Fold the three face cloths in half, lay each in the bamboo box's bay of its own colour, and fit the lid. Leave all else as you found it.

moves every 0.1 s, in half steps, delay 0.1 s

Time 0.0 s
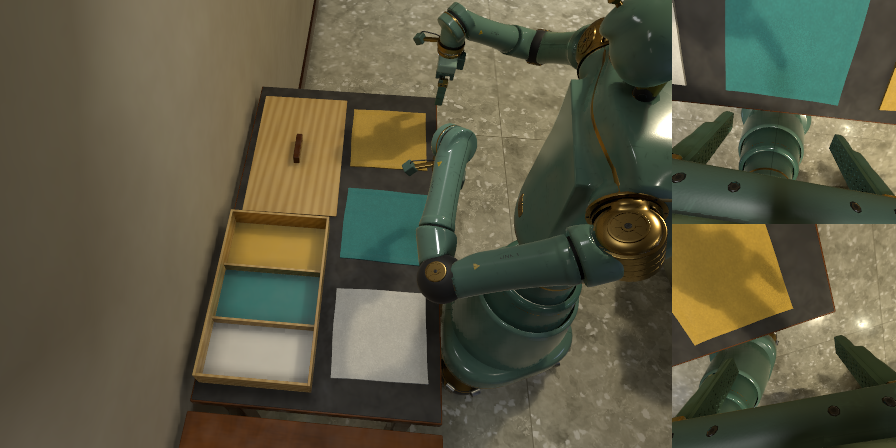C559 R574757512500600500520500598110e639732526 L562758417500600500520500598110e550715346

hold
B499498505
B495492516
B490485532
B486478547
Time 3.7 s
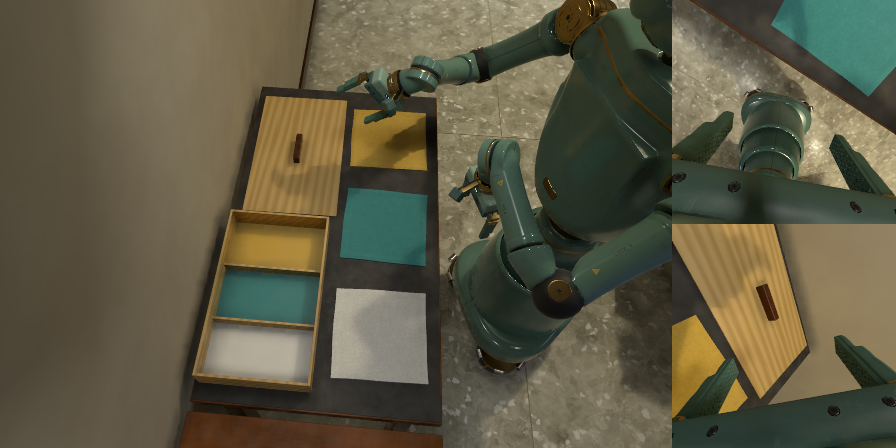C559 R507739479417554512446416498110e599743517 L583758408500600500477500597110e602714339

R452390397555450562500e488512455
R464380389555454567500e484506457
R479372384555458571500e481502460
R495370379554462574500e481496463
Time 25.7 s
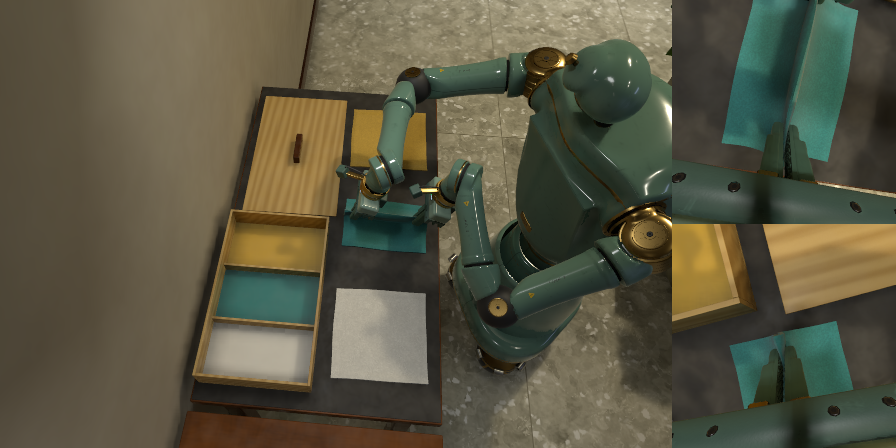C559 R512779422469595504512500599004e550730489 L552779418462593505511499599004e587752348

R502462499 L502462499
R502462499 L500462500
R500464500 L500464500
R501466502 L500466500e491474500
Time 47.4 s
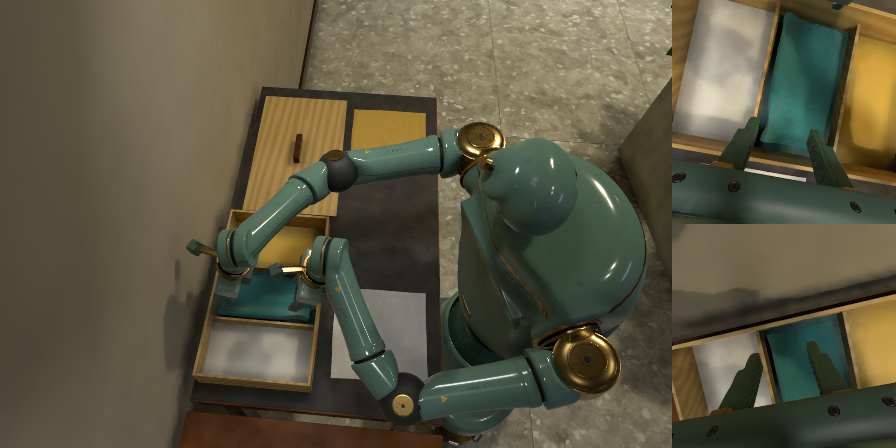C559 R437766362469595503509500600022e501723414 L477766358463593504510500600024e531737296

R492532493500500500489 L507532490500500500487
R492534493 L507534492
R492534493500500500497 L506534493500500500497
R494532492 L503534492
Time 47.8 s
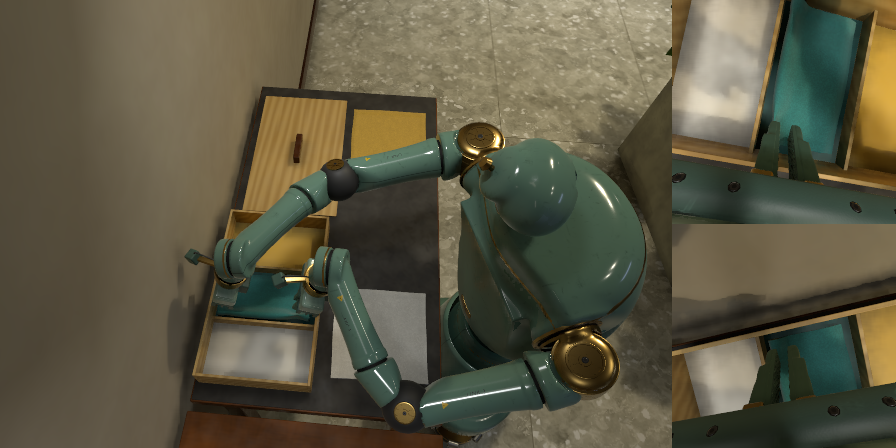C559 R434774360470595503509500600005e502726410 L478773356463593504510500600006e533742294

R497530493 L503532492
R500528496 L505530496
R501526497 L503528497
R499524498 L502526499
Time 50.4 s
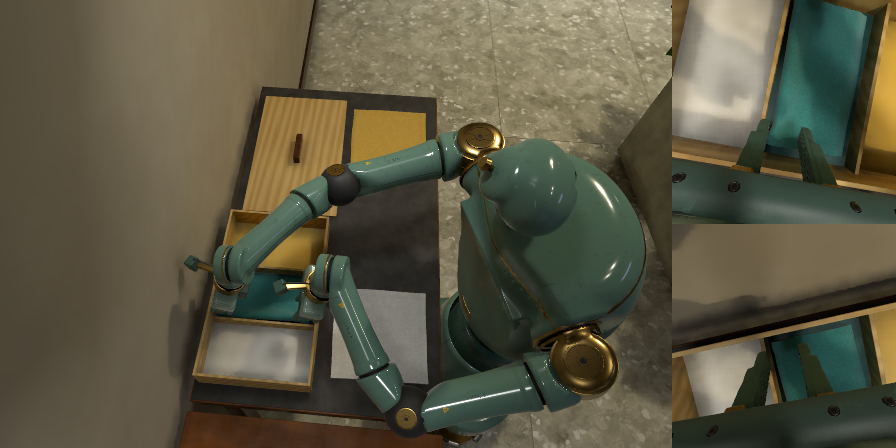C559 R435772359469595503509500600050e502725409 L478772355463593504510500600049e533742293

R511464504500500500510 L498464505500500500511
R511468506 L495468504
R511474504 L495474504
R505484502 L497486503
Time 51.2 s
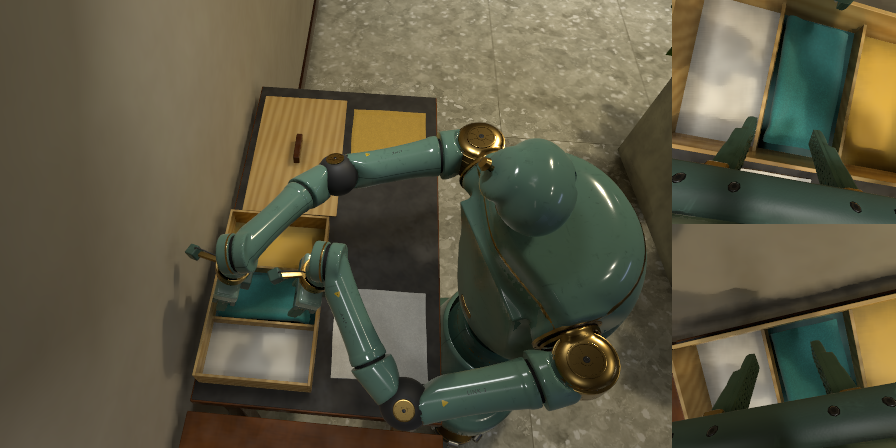C559 R437765360469595503509500600060e501722412 L477765356463593504510500600060e532737295

B493504500
B482510500
B469518499
B459525497
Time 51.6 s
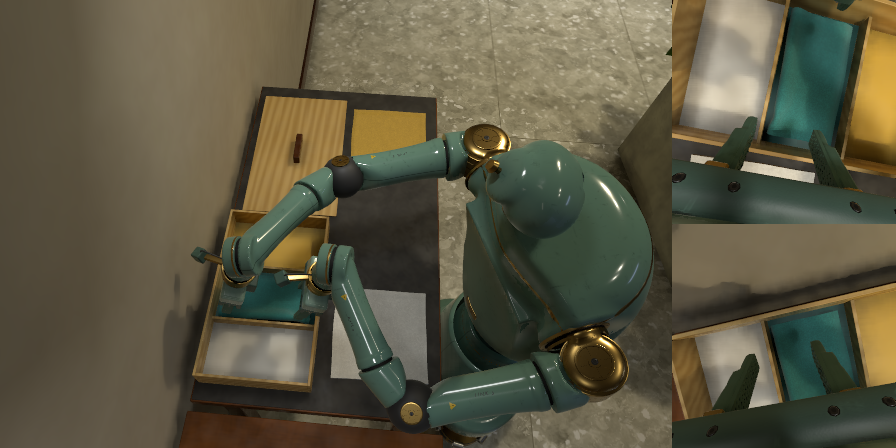C559 R445765357470595503509500600060e509722410 L485765354463593504509500600060e540737292

B452531496
B450531499
B452528500
B457524500
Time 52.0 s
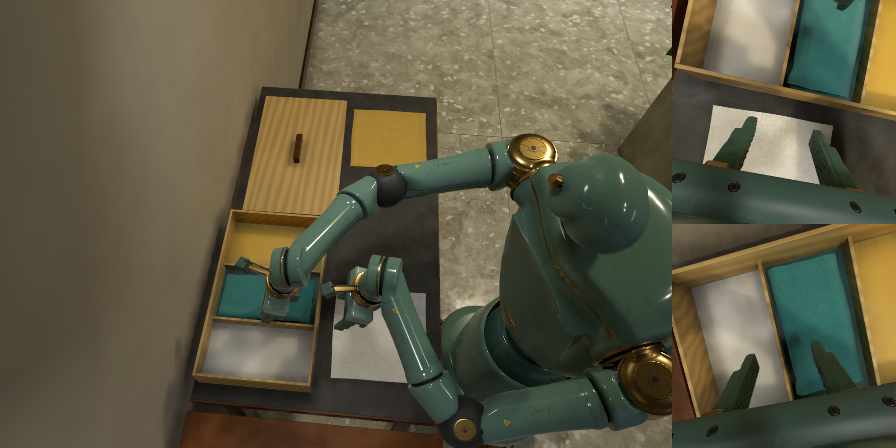C559 R468764351469595503510500600060e532722403 L508764347463593504510500599060e562737285

B465519500
B477512500
hold
hold
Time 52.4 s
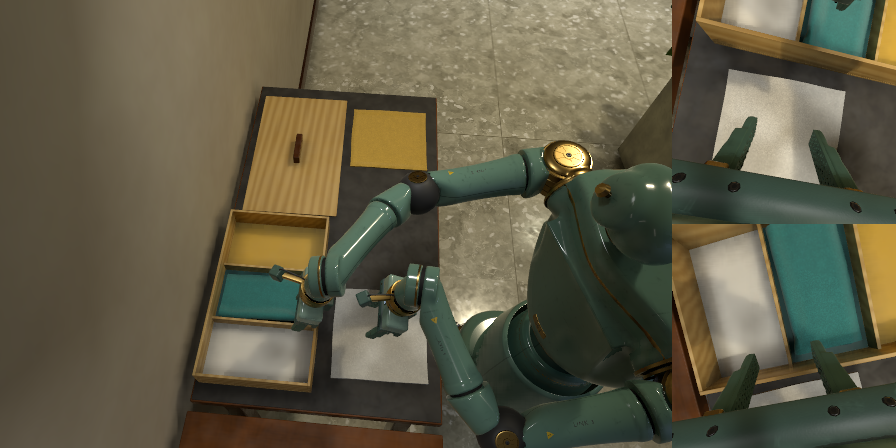C559 R480764348469595503510500600060e544722400 L520764344463593504510500599060e573737282

hold
hold
R506496499 L506498499
R513504500 L513504500
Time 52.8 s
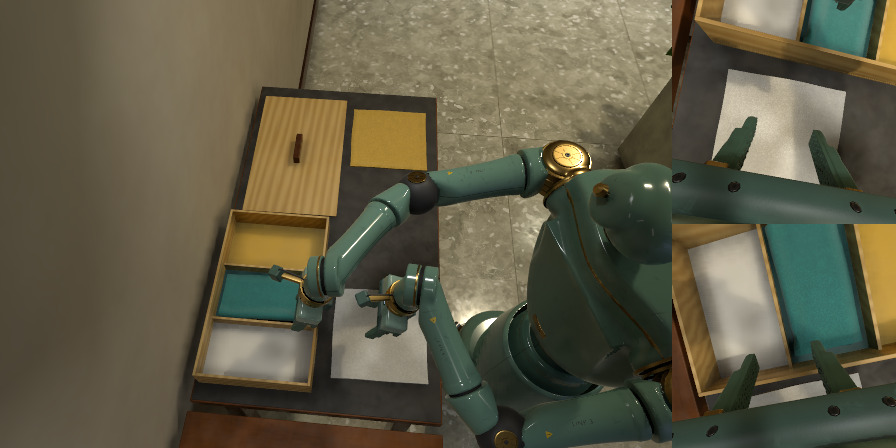C559 R480764348469595503510500600060e544722400 L520765344463593504510500599060e573737282

R524512500 L524510500
R537512498 L537512498500498500500
R542512496500498500500 L543514498
R545514497 L545516497
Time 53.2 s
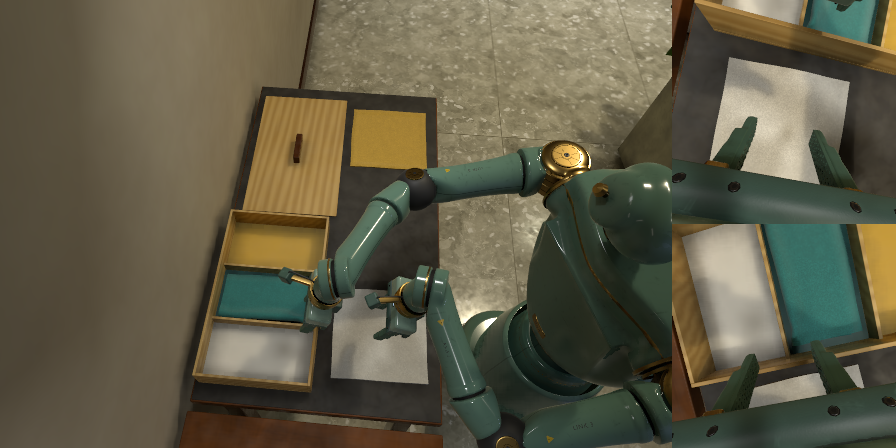C559 R486767347469595503509500600060e543725405 L526767344462593504509500600060e574738279

R547516496 L546516499500498500500
R547516496 L546516499
R547516496500498500500 L546516499
R545516497 L544516499
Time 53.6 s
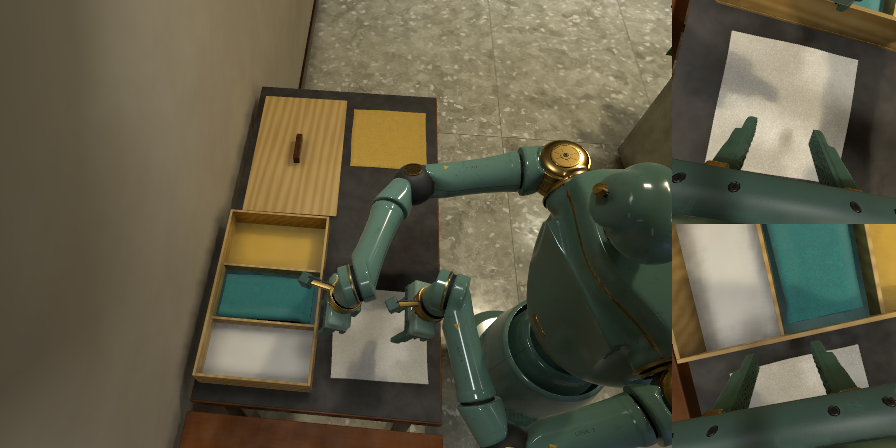C559 R496771346469595503508500600060e543728410 L536771343462592504509500600060e576740274

R543514498 L542514500e507510490
R539512498 L538512500500498500500
R531510496 L532510498
R519506498 L519506498
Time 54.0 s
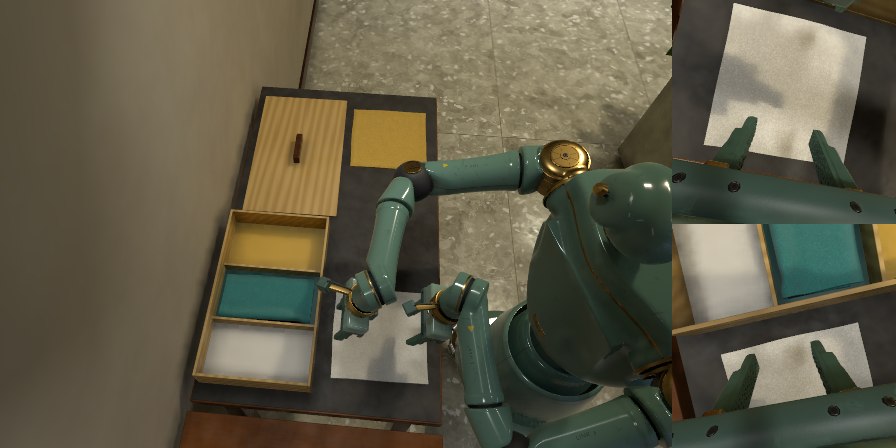C559 R504774345469595503508500600060e544729413 L544774343462592503508499600060e577741272

hold
hold
hold
hold
hold
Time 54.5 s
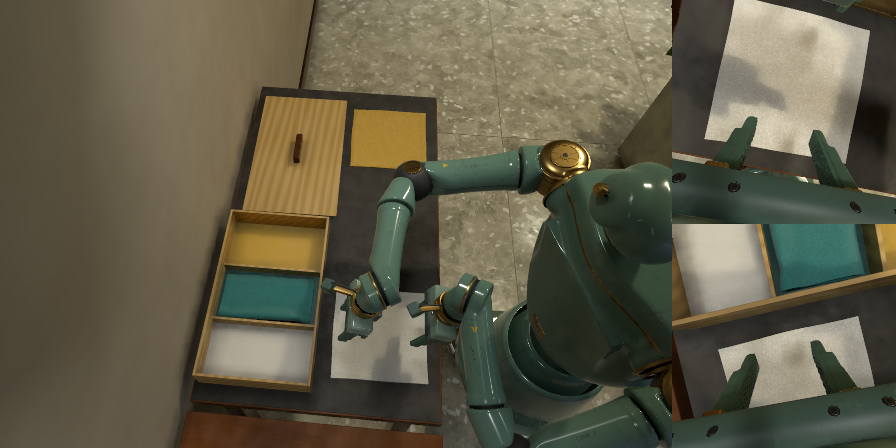C559 R504774345469595503508500600060e544729413 L544774343462592503508500600060e577741272

R503510501500498500500 L503510501
R504522500 L503524503
R505530502 L506530504500498500500
R504532500 L506530504
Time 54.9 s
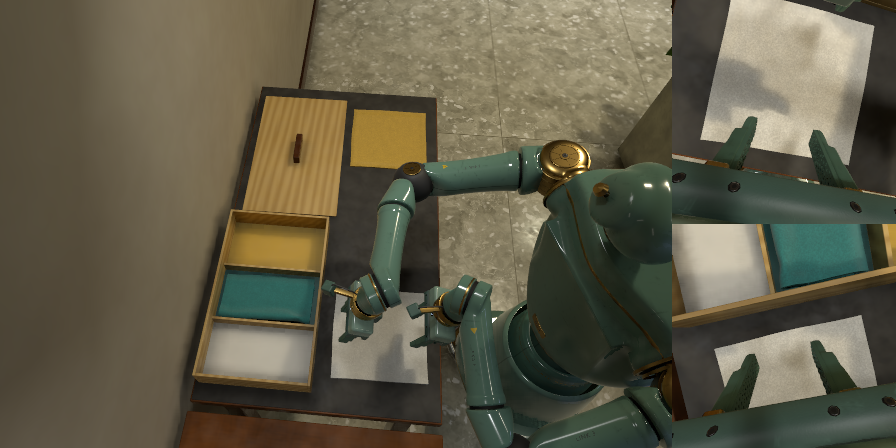C559 R505778345469595502507500600060e544732413 L545778343462592503507500600060e578744272

R504530500 L505530502
R504528500500498500500 L503528501
R503524501 L503524501e510526502
R503522501 L503520501
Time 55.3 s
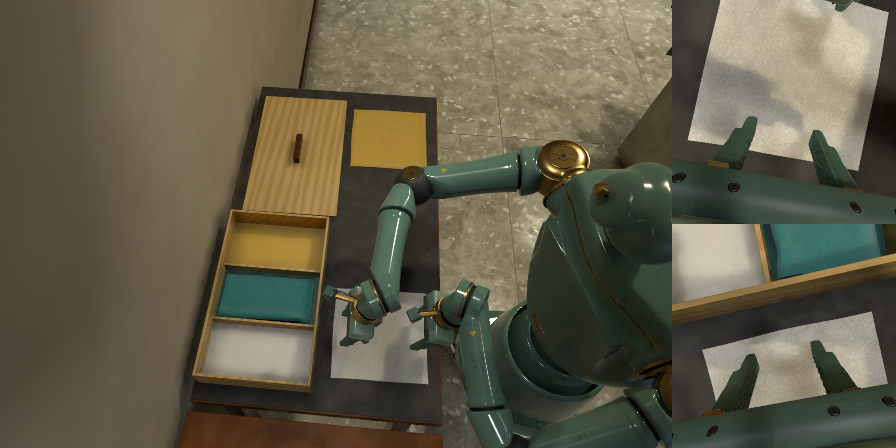C559 R506785345469595502506500600060e545735413 L545784343462592503507500600060e580749273

R500518500 L503518501
R500514500 L500514500500498500500
R501512502 L500512500
R502510499 L502510499
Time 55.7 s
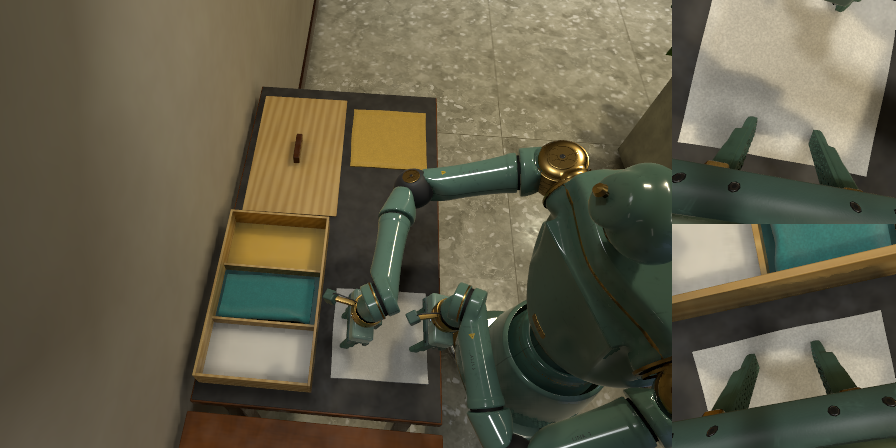C559 R505788345469595502506500600060e545738413 L545788344462593503506499600060e581752273

R502506499 L502506499
hold
hold
R502504499500500500494 L502502499500500500494
hold
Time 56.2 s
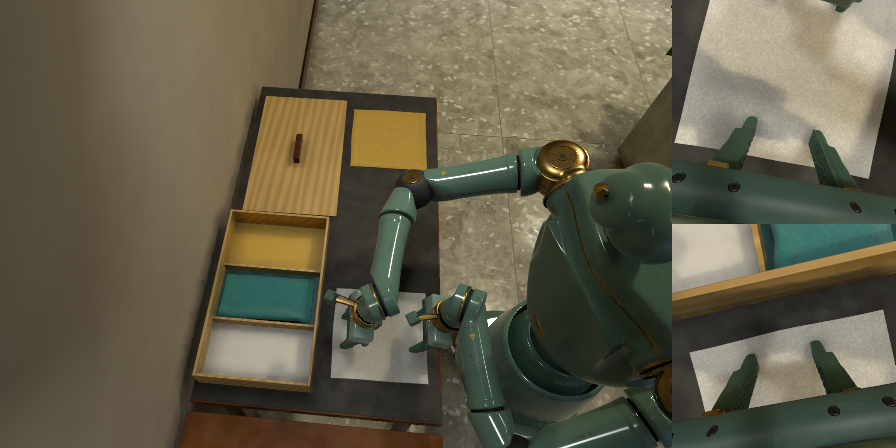C559 R505789345469595502506500600054e545738413 L545788344462592503506499600055e581752273

hold
hold
R502504499500500500495 L501502502499500498495
hold
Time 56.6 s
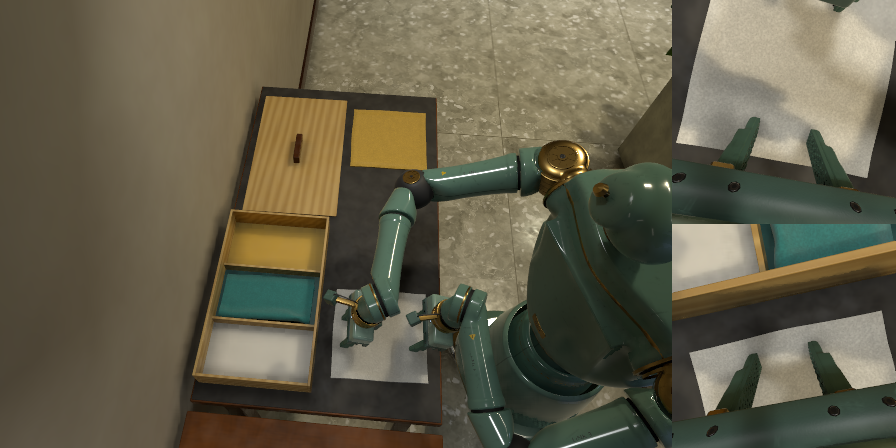C559 R506789345468595502506500600050e545738413 L545788343462592503506499600050e581752273

hold
hold
R502504499499500498494 L502502499500502500494
hold
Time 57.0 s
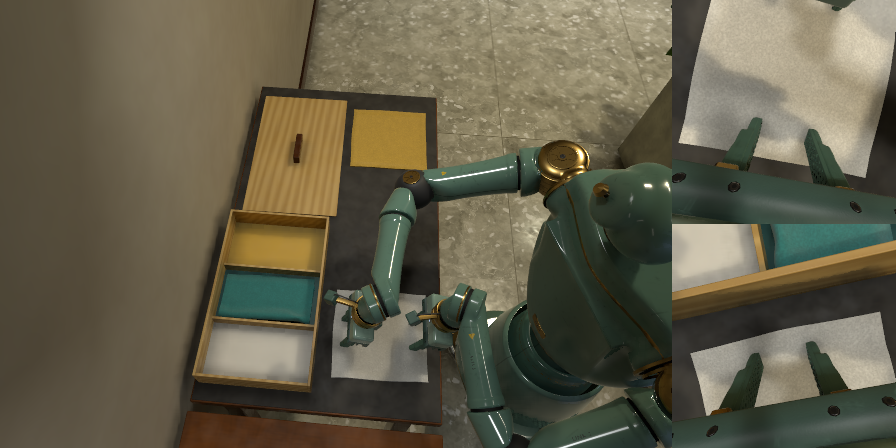C559 R506789345468595503506499600045e545738413 L545788344462592503506500600044e581752273

hold
hold
R500504500500500500494 L500502500502500499495
hold
hold
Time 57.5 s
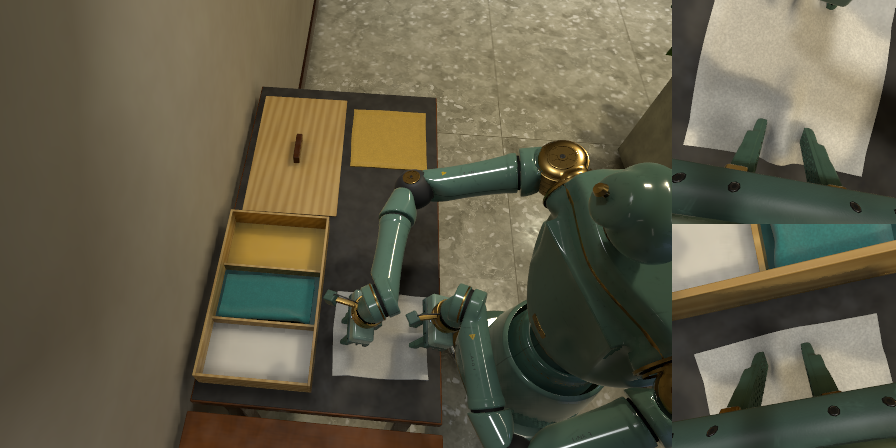C559 R506789345468595503506499600039e545738413 L545788343462592503507499600039e582753272

hold
R500504500500500500495 L500502500499500498495
hold
hold
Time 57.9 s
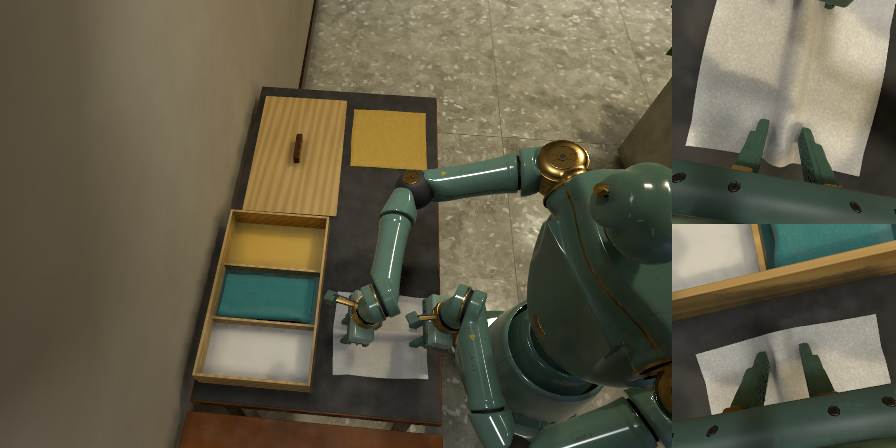C559 R506789345468595503506499600035e545738413 L545789343462593503507499600034e581752273

hold
R500504500499500498494 L500502500500500500494
hold
R501504502500500500500
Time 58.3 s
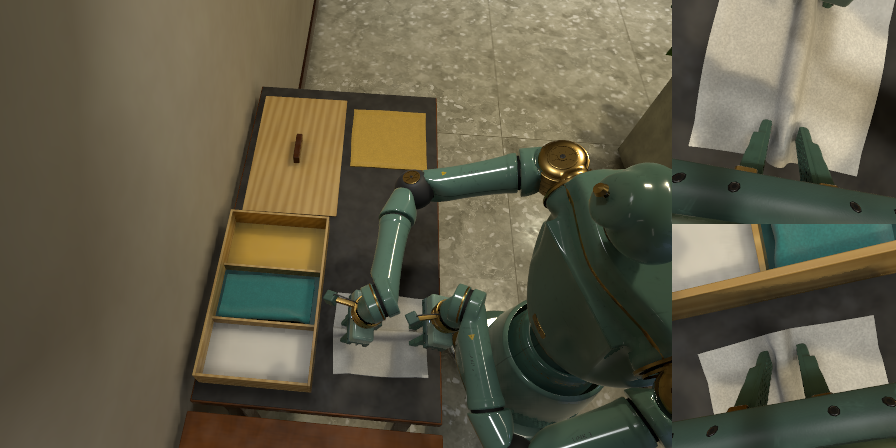C559 R506789345469595502506500600029e545738413 L545788343462593503507499600029e581752273

hold
R500504500500500500495 L503502501500500500495
hold
hold
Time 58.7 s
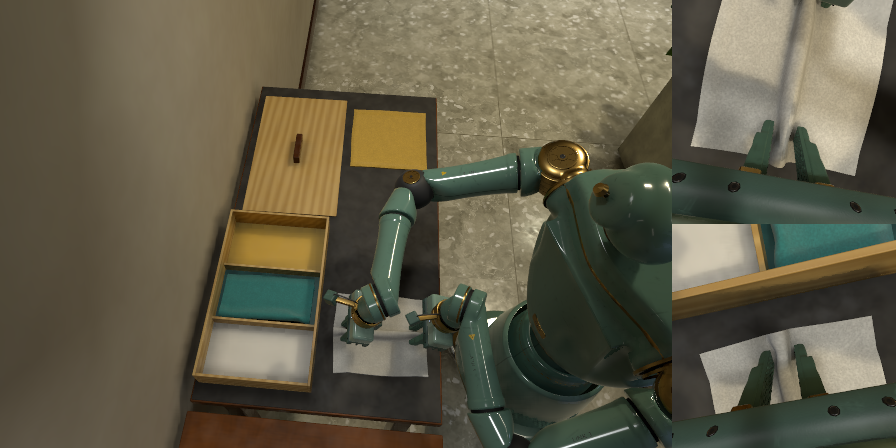C559 R506789345469595502506500600025e545738413 L545788343462592503506499600024e581752273

hold
R500504500500500500494 L500502500500500500495
hold
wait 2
R500504500500500500495 L500502500499500498494
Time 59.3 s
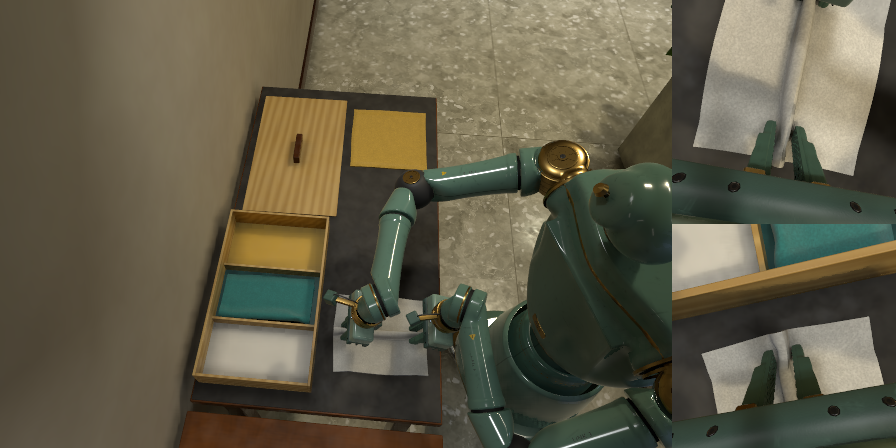C559 R506789345469595502506500600019e545738413 L545788344462592503506499600019e581752273

hold
L500502500500500500500
hold
R500504500500500500494 L502502499500500500496
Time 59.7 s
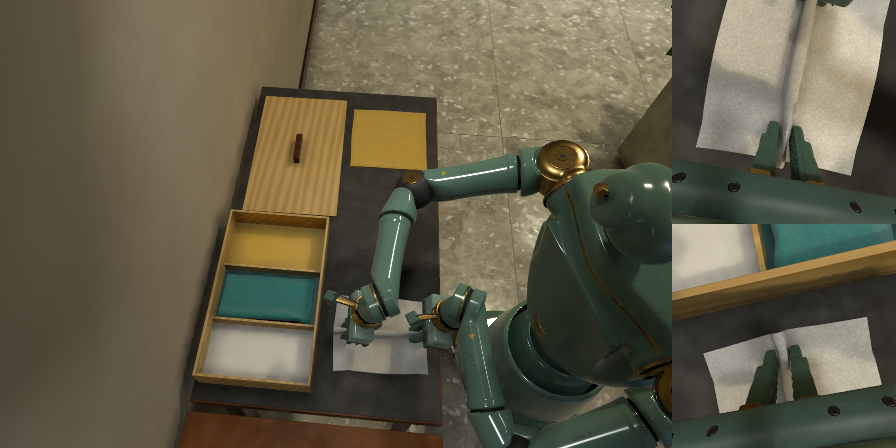C559 R506789345469595502506500600015e545738413 L545788344462592503506500600014e581752273

hold
hold
hold
R500504500500500500497 L500502500500500500497
hold
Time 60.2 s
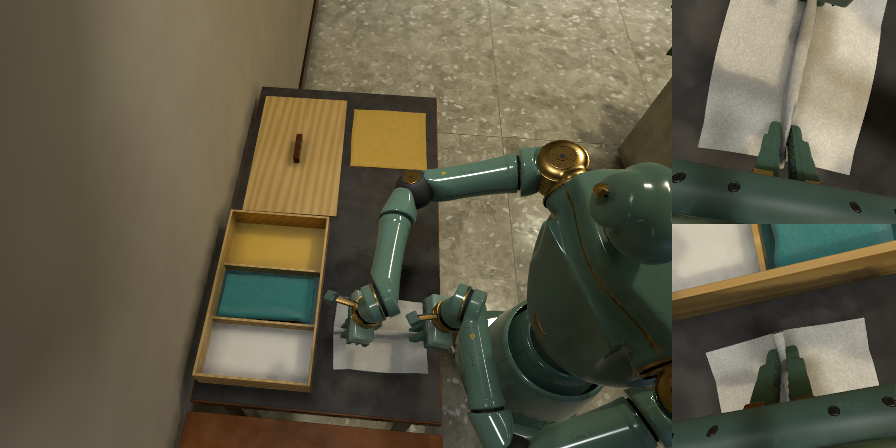C559 R506789345468595502506500600007e545738413 L545788343462592503506500600006e581752273

hold
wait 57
R500494500 L500494500
R501484502 L502484499
R502476499 L503476501
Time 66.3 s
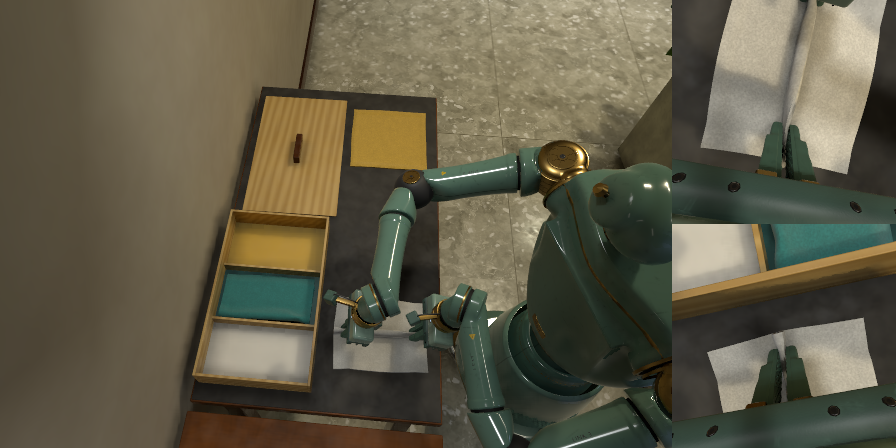C559 R505787345469595502506499600007e545737413 L545787343462592503506499600006e581751272

R502472499 L503472501
R500470500 L501470502
R498468501 L500470500
R501468502 L500468500
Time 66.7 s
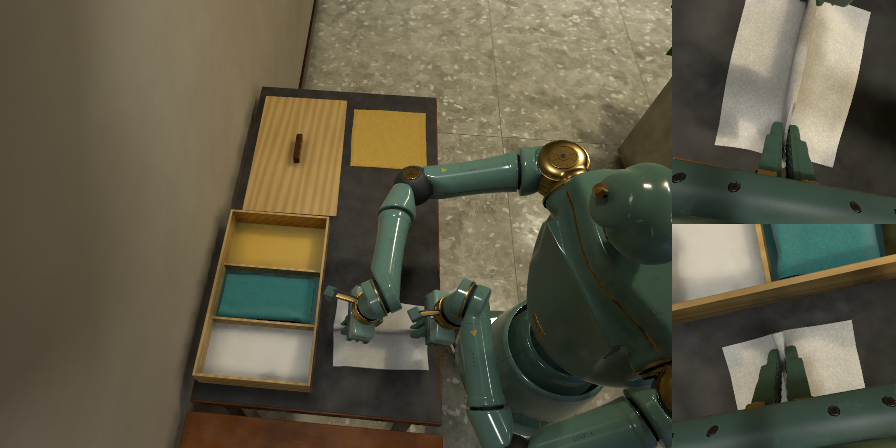C559 R505780345469595502506500600007e544733413 L545780343462592503506500600006e579746272

R503466501 L500466500
R502466499 L500466500e492478502
R500464500 L502466499499500498500
R500462500 L502464499
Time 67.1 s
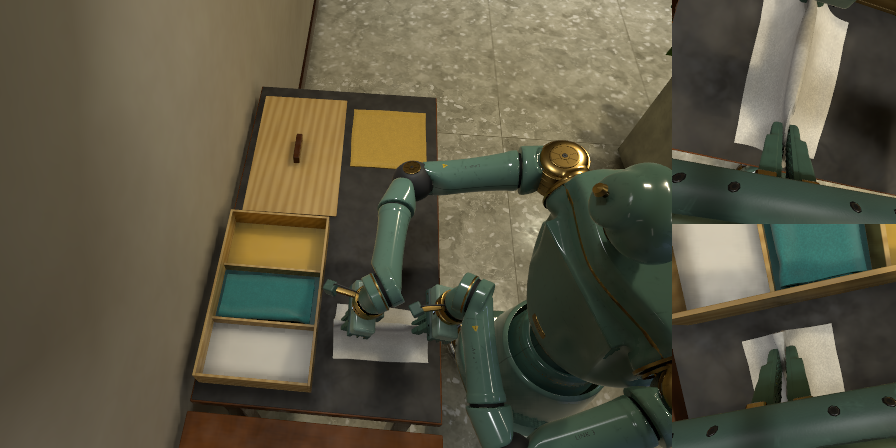C559 R505774345468595502506500600007e543729413 L545774343462592503506500600006e577741273

R502462499 L501462502
R501460502 L501460502
R500460504 L499460503
R496456511 L495456509500502500500e491470509
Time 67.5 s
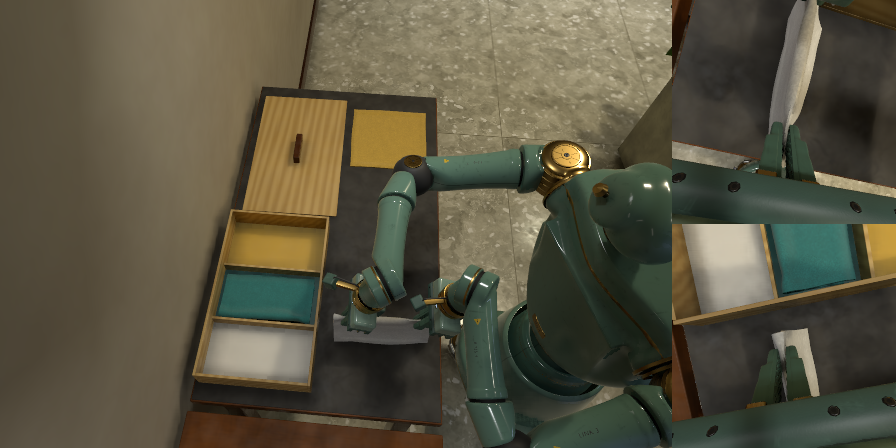C559 R505766346468595502506500600007e543724414 L545766344462593503506500600006e574733273

R492454515500502500500 L492454515
R485454520 L488454521
R482456524 L483454521
R482462528 L482460524
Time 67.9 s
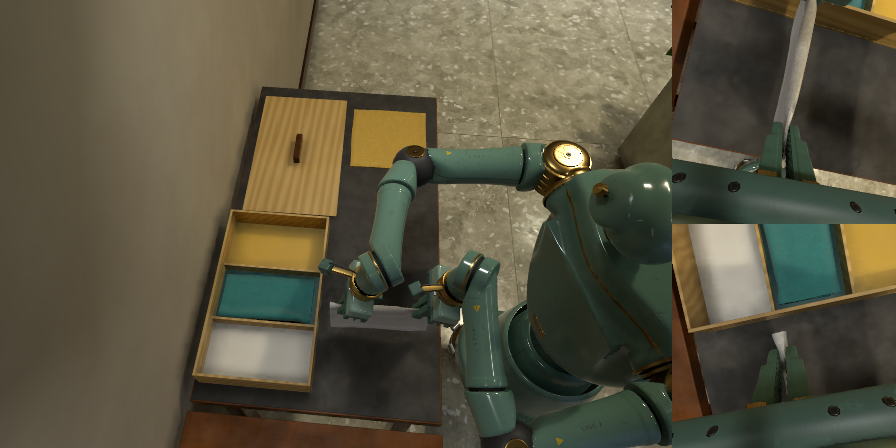C559 R503756350469595503507500600007e543718416 L542756348462593503507500600006e572725277

R482466528500502500500 L480468524500502500500
R481476526 L480476527e495494531
R479484525 L479482525
R479490525 L479490525
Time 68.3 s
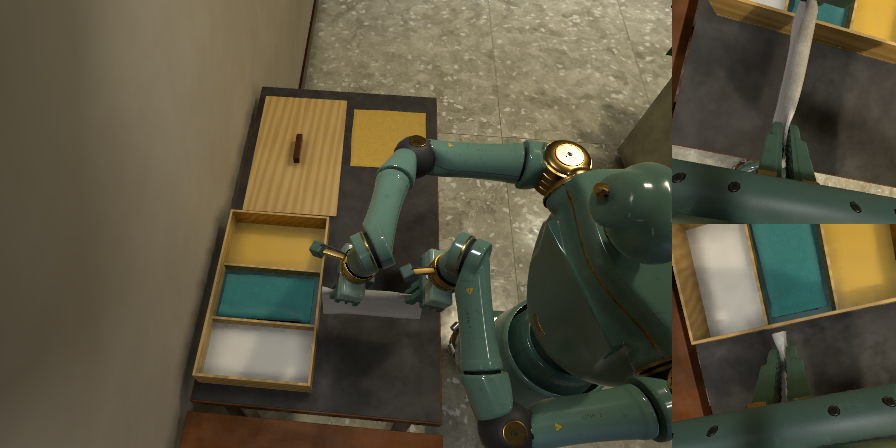C559 R498751356469595503508500600007e543715419 L538751353463593503508500600006e571722284

R477492526500502500500 L477492526
R477492526 L477492526501502502500
R475492527 L476492524
R474494525e499510507 L474496525
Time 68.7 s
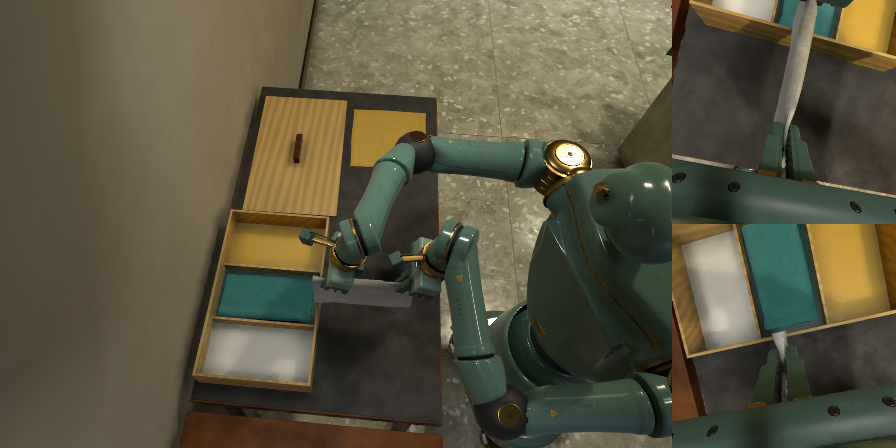C559 R493749361469595503509500600007e543715422 L533749359463593503509500600006e570722291

R472496526 L474496525
R472498526 L473498523
R474494525 L475496523
R480496523500502500500 L479498521501502502500
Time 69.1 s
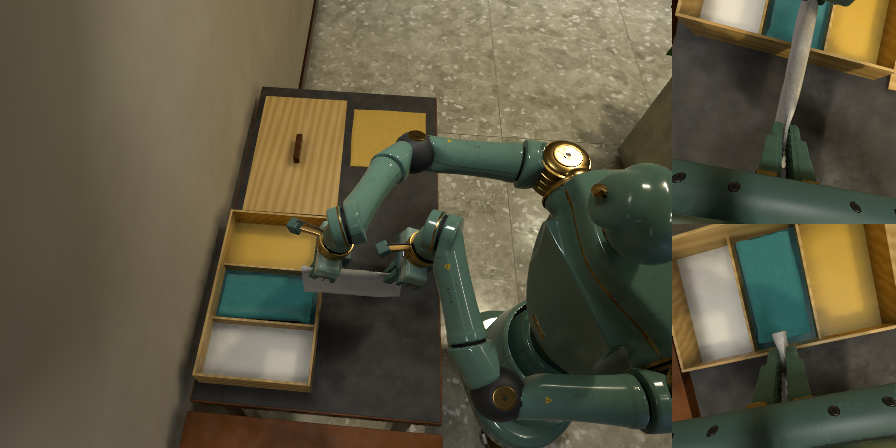C559 R487749367469595503509500600007e543716423 L527749364463593503509500600006e570722298

R481498520 L480498518
R488500512 L487500510
R497500503501500502500
R502498499
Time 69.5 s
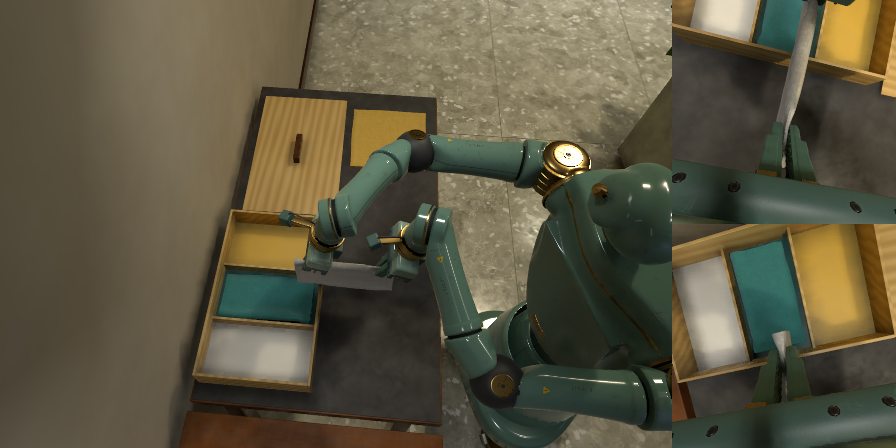C559 R484749370469595503510500600007e543717424 L524749367462593504510500600006e570722301

hold
hold
hold
B501500500
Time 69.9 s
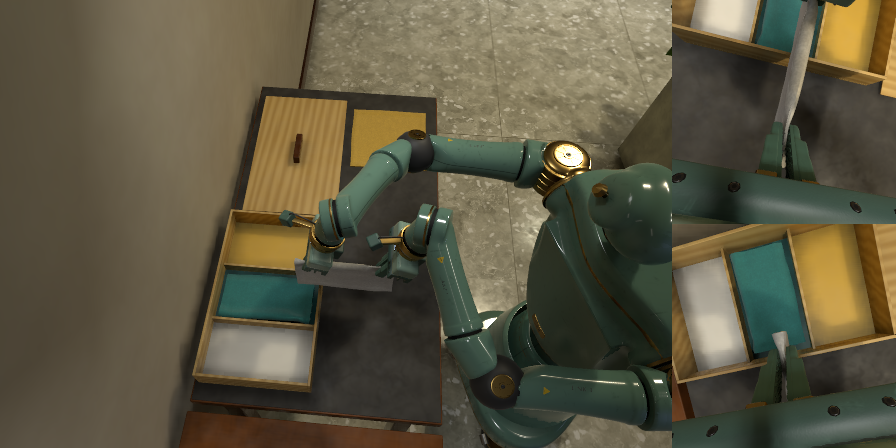C559 R484749370469595504510499600007e543717424 L524749367462592504509500600006e570722301

B503501500
B505502500
B507502500
B508502500
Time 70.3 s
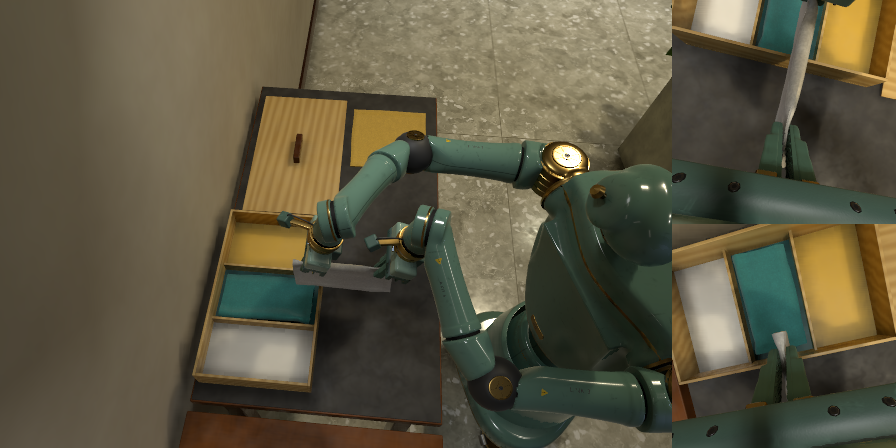C559 R483749369469595504510499600007e542717423 L522749365462592504509500600006e569722300

L501498502 B510502500
B512502500
B514503500
B515504500
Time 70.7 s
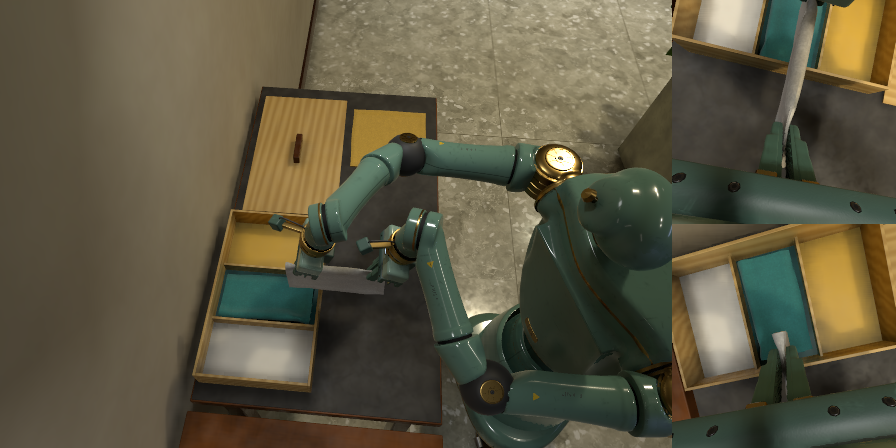C559 R478749367469595504510499600007e537717420 L518749364462592504509500600006e564722298

B516504500
B518504501
B519504501
B519504500
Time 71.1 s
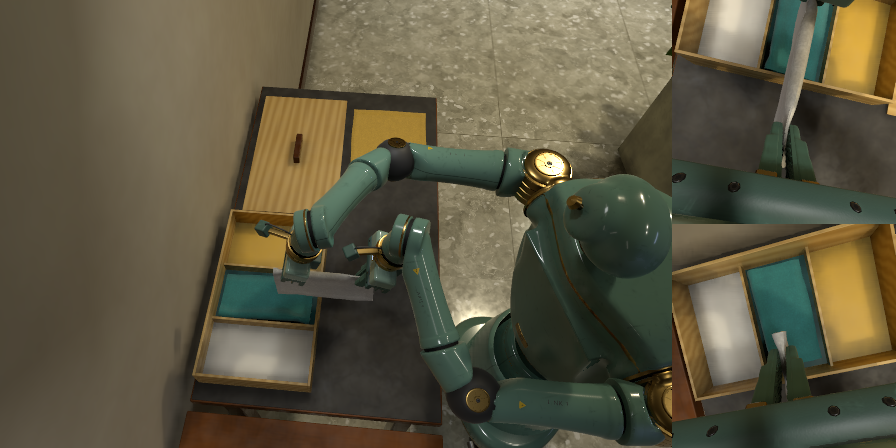C559 R471749363469595504510499600007e530717417 L511749360462592504509500600006e557722295

B520504500
B521505500
B521505500
B521505500
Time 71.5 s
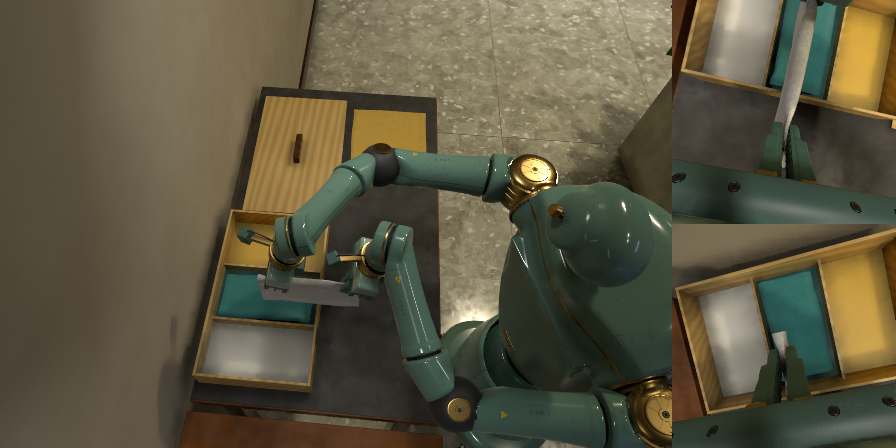C559 R463749359469595504510499600007e522717413 L503749356462592504509499600006e549722291

B521505500
B521504500
B520504501
B520505501
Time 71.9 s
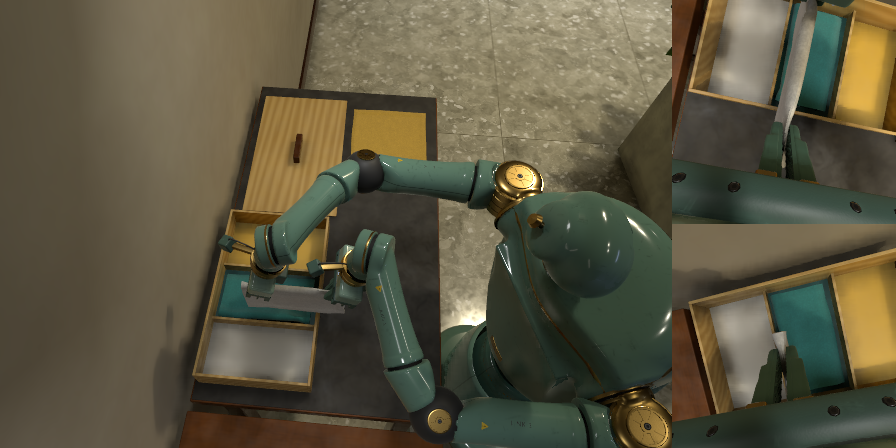C559 R455749355469595504509499600007e514717409 L494749352462592504509500600006e541722287

B519505500
B518504500
B517503500
B516503500
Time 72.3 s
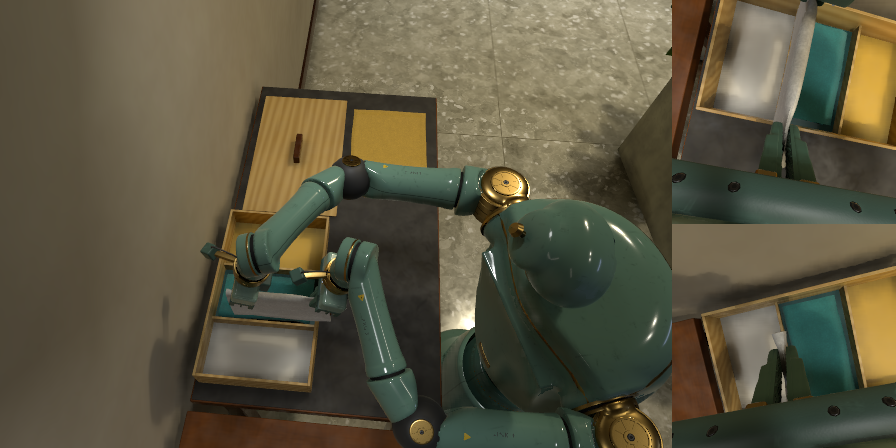C559 R448749351469595504509499600007e506717405 L487749348462592504509500600006e534722283

B515504500
B513503500
B512503501
B510502501
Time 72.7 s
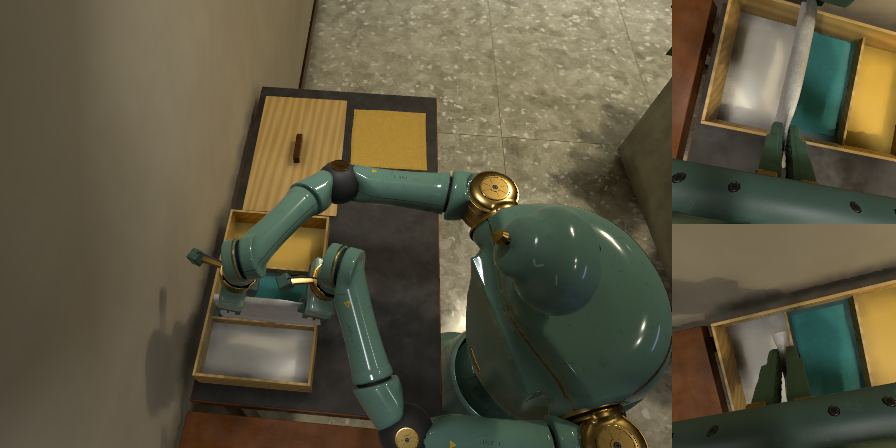C559 R442749348469595503509499600007e501717402 L481749345462592504509500600006e528722280

B508502500
B507501500
B505501500
hold
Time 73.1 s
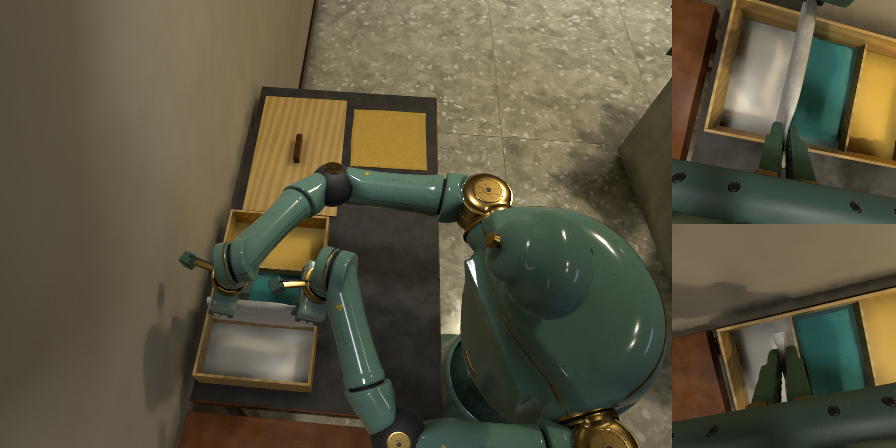C559 R439749347469595504509499600007e498717401 L479749344462592504509500600006e526722279

hold
hold
hold
hold
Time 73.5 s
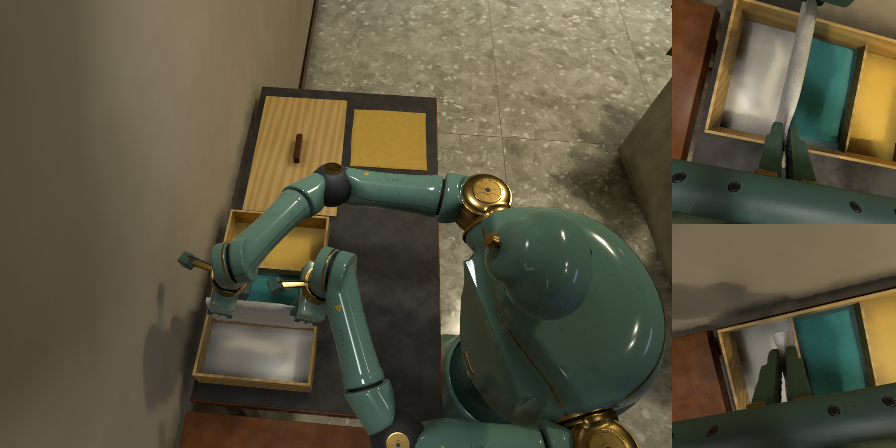C559 R439749347469595504509499600007e498717401 L479749344462592504509500600006e526722279

hold
hold
hold
hold
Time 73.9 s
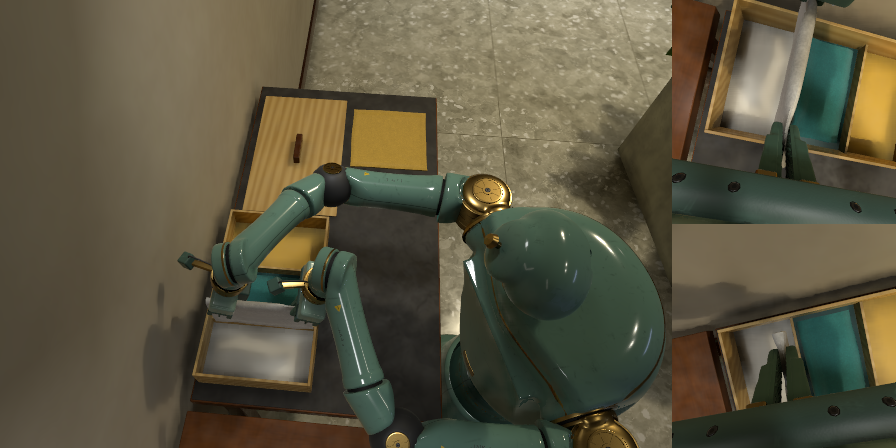C559 R439749347469595504509499600007e498717401 L479749344462592504509500600006e526722279

hold
hold
hold
hold
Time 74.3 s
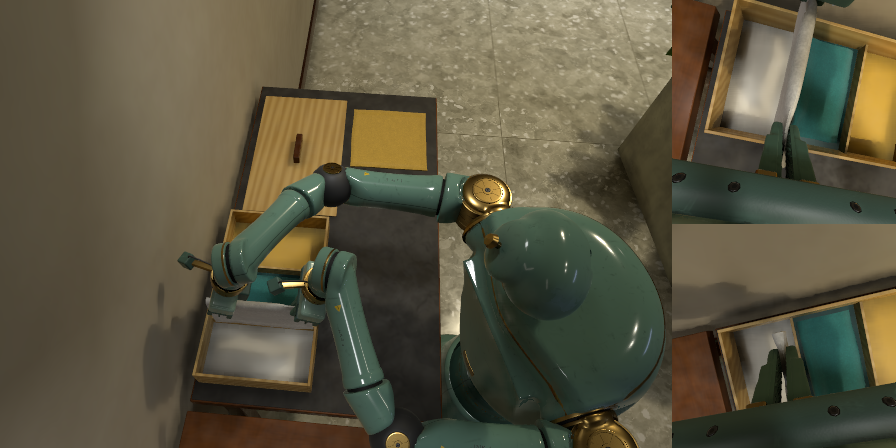C559 R439749347469595504509499600007e498717401 L479749344462592504509500600006e526722279

hold
hold
hold
hold
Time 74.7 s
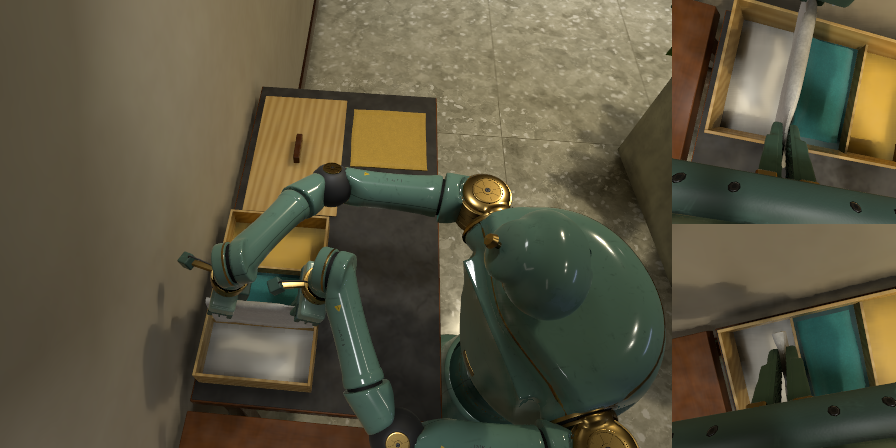C559 R439749347469595504509499600007e498717401 L479749344462592504509500600006e526722279

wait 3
R496506502 L496508502
R492516502 L492516502
R488522503 L490520502
R488522503 L492522502
R490522502 L492522502
